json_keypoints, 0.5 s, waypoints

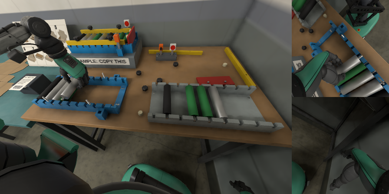R 225 -289 603, 0 0 -100, 100 0 0, 96, tips 15 -12 123, 21 106 124, 4 106 125, -13 107 122, -28 104 102. L 327 490 935, -11 54 -84, -20 81 55, 25, tips 14 -28 124, 21 -68 125, 4 -68 126, -12 -69 121, -28 -65 110. Base. Head 24 42. Camera 151 34 1242, 55 30 -78, 40 -91 -7
{"right": {"points": [224.6, -288.9, 722.8, 166.5, -288.9, 602.8, 282.5, -288.9, 602.7], "thumb": [15.0, -12.0, 123.1], "index": [21.1, 105.7, 124.2], "middle": [4.0, 106.2, 125.3], "ring": [-12.5, 106.7, 121.6], "little": [-28.1, 104.4, 102.2]}, "left": {"points": [339.6, 425.3, 1035.1, 322.1, 508.3, 947.2, 331.3, 471.5, 922.3], "thumb": [14.0, -28.0, 123.8], "index": [20.7, -68.3, 125.3], "middle": [3.9, -68.5, 125.7], "ring": [-12.2, -68.7, 121.4], "little": [-27.9, -64.6, 109.7]}, "base": [0.0, 0.0, 0.000], "head": [0.419, 0.732]}

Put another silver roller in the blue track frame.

{"right": {"points": [224.6, -289.0, 722.7, 166.5, -289.0, 602.7, 282.5, -289.0, 602.7], "thumb": [14.9, -11.9, 123.1], "index": [21.1, 105.6, 124.3], "middle": [3.9, 106.2, 125.3], "ring": [-12.6, 106.7, 121.6]}, "left": {"points": [343.5, 424.0, 1028.5, 325.5, 500.4, 936.4, 331.9, 475.7, 919.7], "thumb": [15.4, -58.0, 112.2], "index": [20.0, -50.7, 119.6], "middle": [4.1, -58.0, 121.7], "ring": [-11.9, -64.4, 120.3], "little": [-27.9, -64.4, 109.7]}, "head": [0.417, 0.731]}
